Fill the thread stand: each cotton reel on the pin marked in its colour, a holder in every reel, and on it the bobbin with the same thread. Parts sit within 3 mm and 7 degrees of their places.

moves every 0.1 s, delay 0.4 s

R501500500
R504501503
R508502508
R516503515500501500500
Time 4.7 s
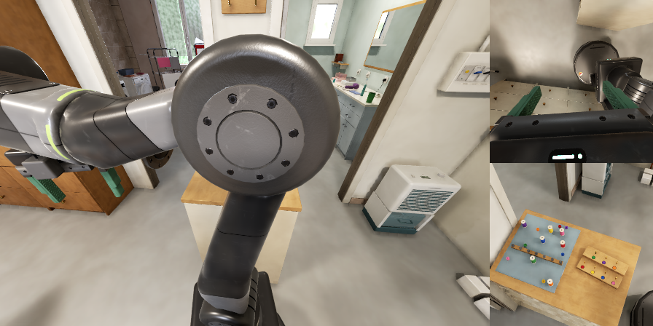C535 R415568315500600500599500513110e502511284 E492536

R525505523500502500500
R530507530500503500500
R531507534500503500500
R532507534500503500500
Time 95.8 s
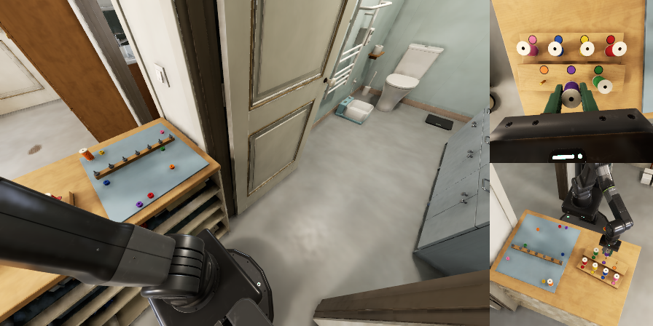C548 R320613294488598513575500566029e410517272 E455548

hold
hold
hold
R502499500
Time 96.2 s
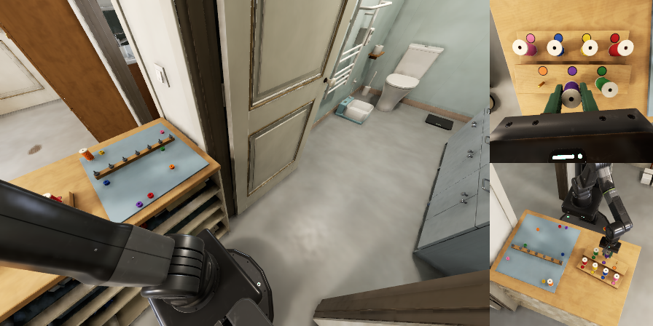C548 R320616294488598513574500567029e409518272 E455548

hold
R502500500
hold
R502500500
R502501500
R501501500
R501502500
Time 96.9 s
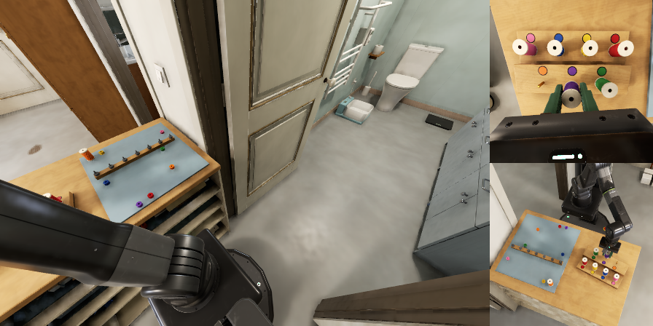C548 R320616294488598513574500567029e409518272 E455548

R501503500
R501505500
R501507500
R501506500
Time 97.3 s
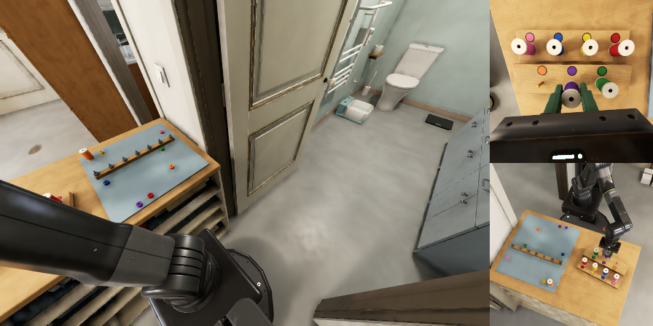C548 R320617294488598513574500567029e409518272 E455548

R501506500
R500508500
R500509500
R500507499
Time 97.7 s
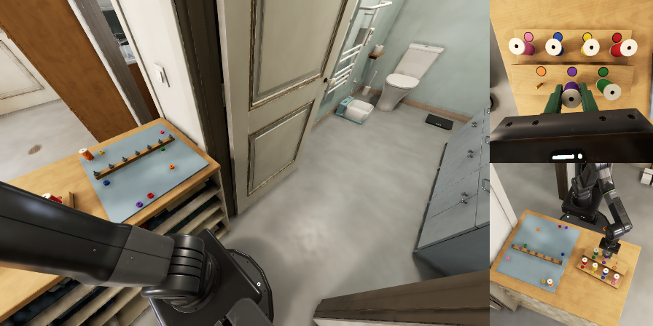C548 R320619294488598514574500567029e408519272 E455548

R500505499
R501504499
R501503499
R501501500
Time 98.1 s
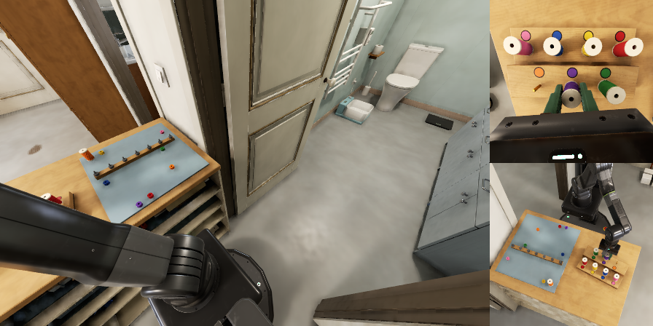C548 R320623294489598513574500567029e406520272 E455548

R501500500
hold
hold
R501499499500500500515
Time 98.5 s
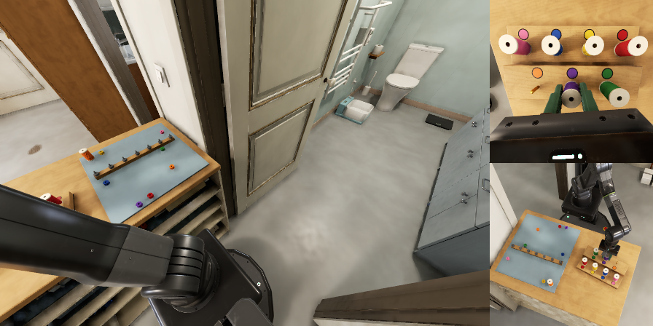C548 R320625294488598513574500567029e405520272 E455548

hold
hold
R501499500
hold
hold
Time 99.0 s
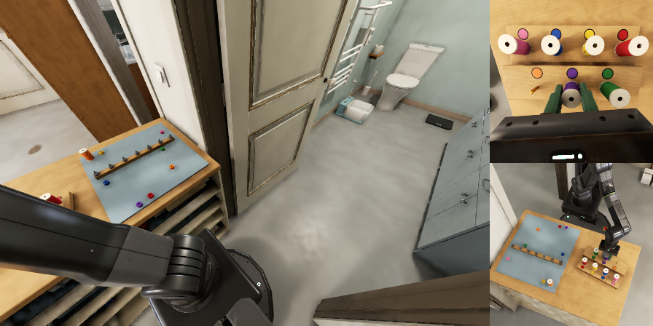C548 R320625294488598514574500567039e405520271 E455548

hold
hold
R503499502
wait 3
R502492500
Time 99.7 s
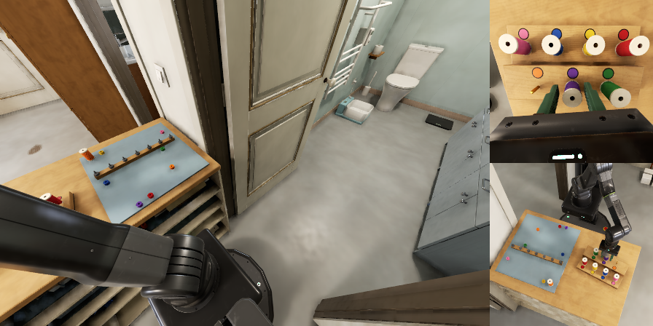C548 R320625295488598513574500567044e405520272 E455548

R502484500500500501505
R502476500
R503471503
R503472515500500500497
R503477529
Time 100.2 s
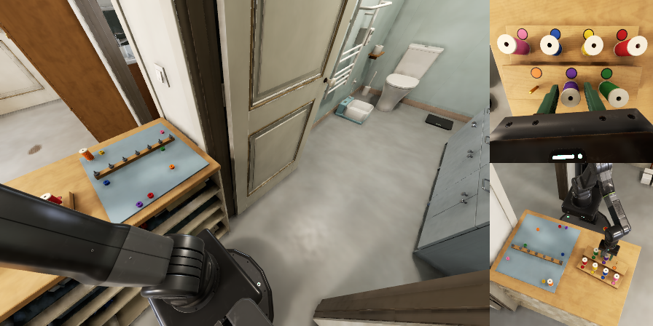C548 R321623295488598513574500567044e407519272 E455548

R501489540499500498500
R499499545498500498500
R499507547498500498500
R502507548498500498500
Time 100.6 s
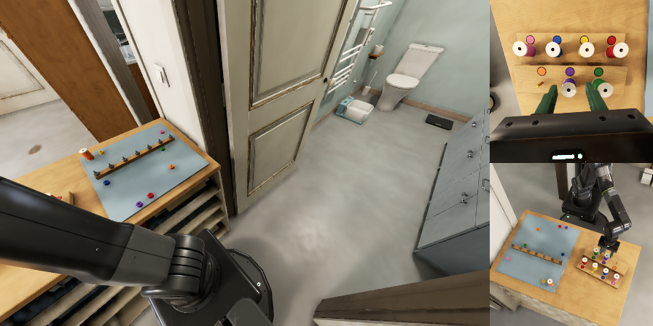C548 R321611299487598513574500567049e411517274 E455548

R502506548498501498500
R501506548498500498500
R501507547498500498500
R501508547498500498500
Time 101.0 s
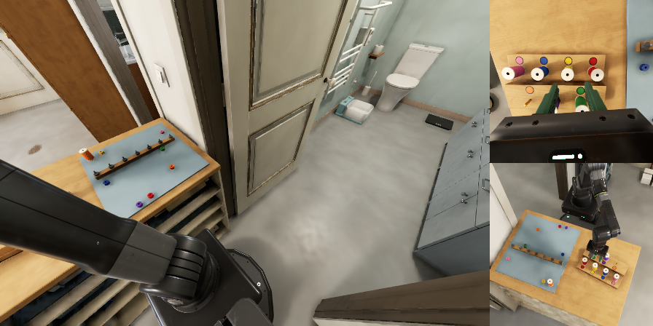C548 R321612318491599511574500567047e406520283 E455548

R502507548498500498500
R501506549498500498500
R502506549498500499500
R503507547498500499500
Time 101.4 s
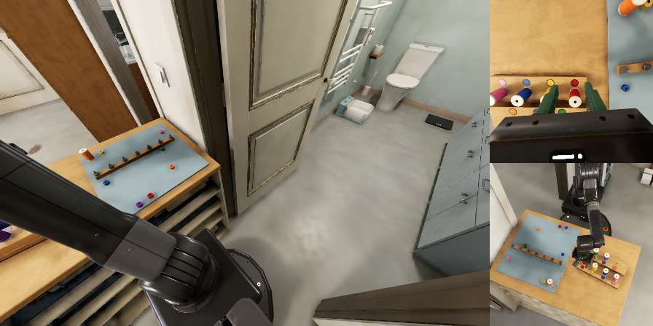C548 R321615339494600507574500567047e400526293 E455548

R503507544499500498500
R501507540499500498500
R501506534499501499500
R502505529499501499500
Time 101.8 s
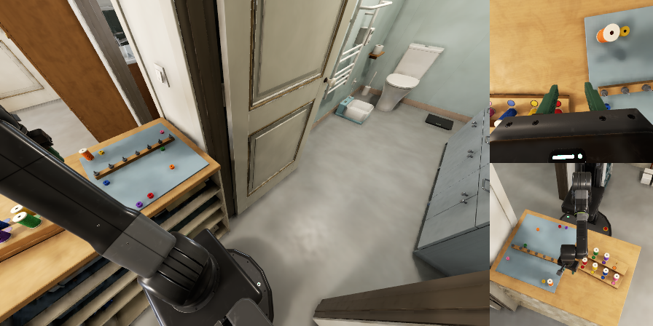C548 R322618362497600503574501567047e394535306 E455548

R501504523499500499500
R501504519
R501503514
R501501510
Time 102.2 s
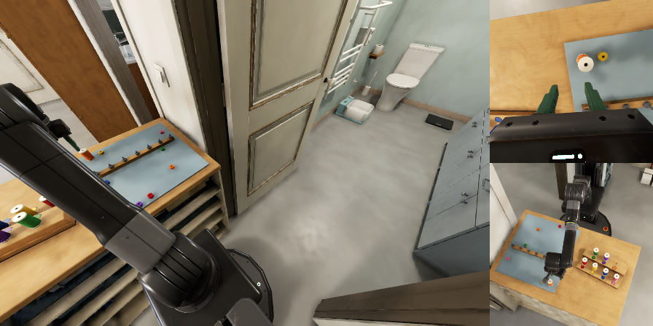C548 R322621376499600501575500566047e389544316 E455548

R501500505
hold
hold
hold
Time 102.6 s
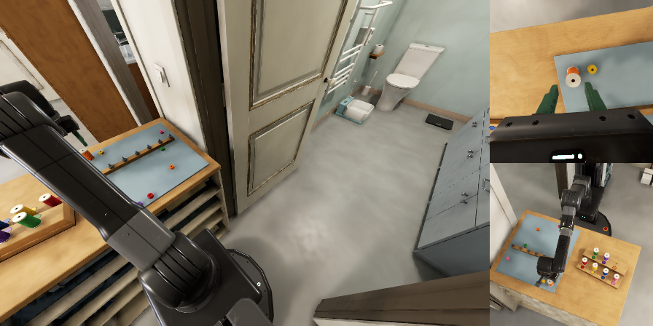C548 R322623384500600500575500567047e387549320 E455548

hold
R500499499
hold
R500499499
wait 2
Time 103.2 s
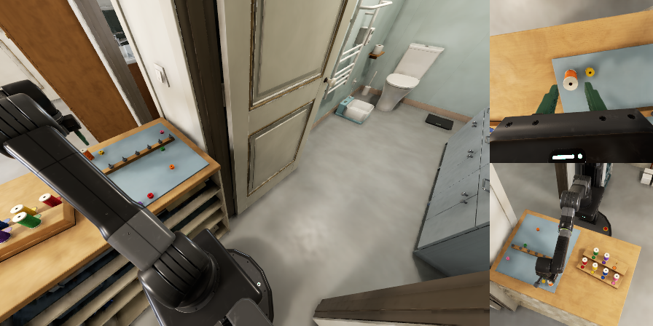C548 R322623385500600500575500567047e387549321 E455548

hold
R502506499
R502512499
R502517499
R502519499
R503518499
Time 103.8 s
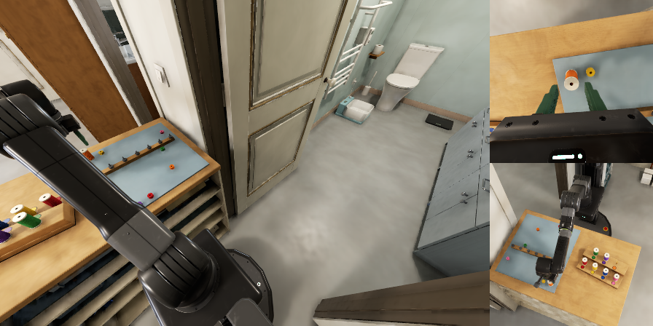C548 R322624385500600500575500567047e387550321 E455548

R502515500
R501511500
R501508500
hold
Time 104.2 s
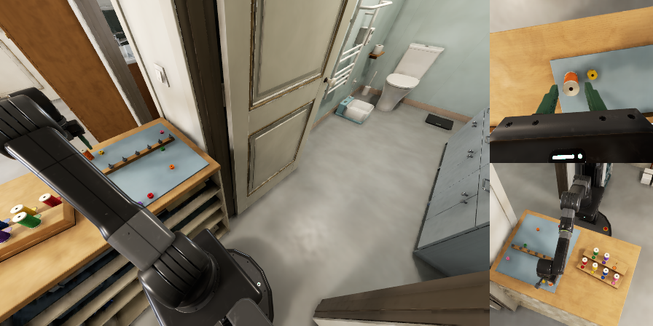C548 R322631384500600500575500567047e386551321 E455548

hold
R501499499500500500460
R501499499500500500460
R500499500500500500460
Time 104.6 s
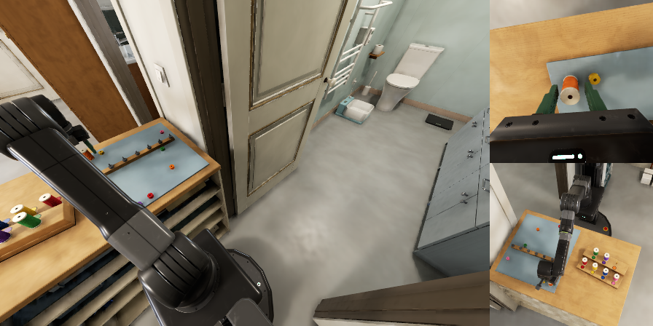C548 R322636384500600500575500567047e386552322 E455548

hold
R501500500500500500463
hold
hold
R501500499
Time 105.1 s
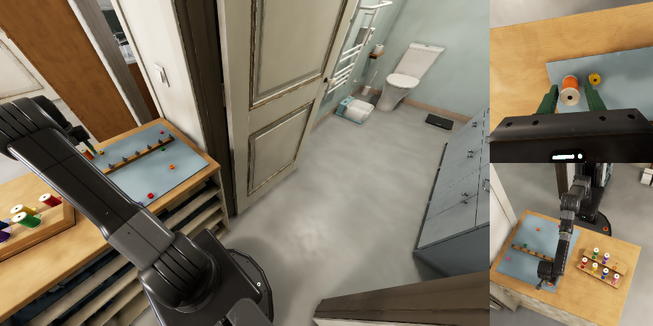C548 R322636385500600500575500567030e386552322 E455548

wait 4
R501493499
R501485499
R500474500
R499467500
R499461499
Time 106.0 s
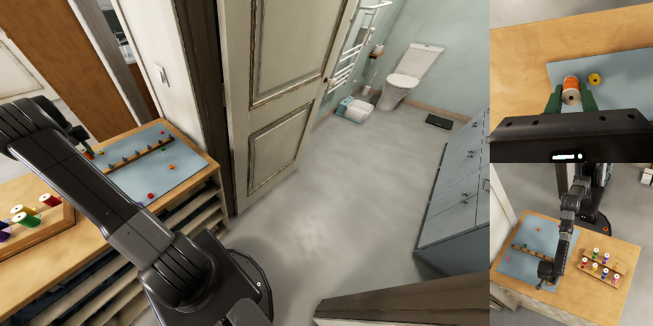C548 R322635384500600500575500567029e386552321 E455548

R498459496
R498460487
R497464476
R496475465
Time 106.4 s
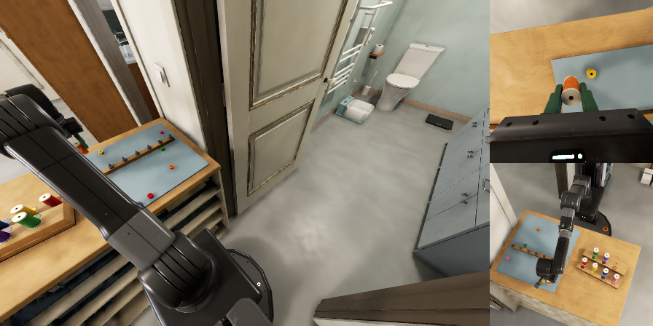C548 R322622384500600500575500567029e387549320 E455548

R495487457
R495495453
R496498452
R496499453
